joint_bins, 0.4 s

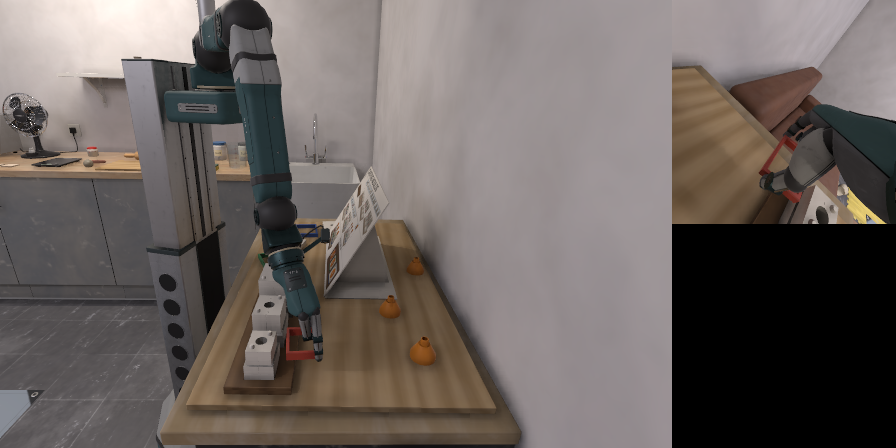R joints 50 81 80 -20 17, 474 -452 106, 16 7 -98, 46 -89 1, 43, tips 15 8 125, 15 88 125, 6 44 64. Torso joints 985. Base. Camera 626 -952 528, -21 91 -36, 97 24 2

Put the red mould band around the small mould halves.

141 110 160 115 128 74 128 128 128 128 128 128 128 128 128 128 128 128 128
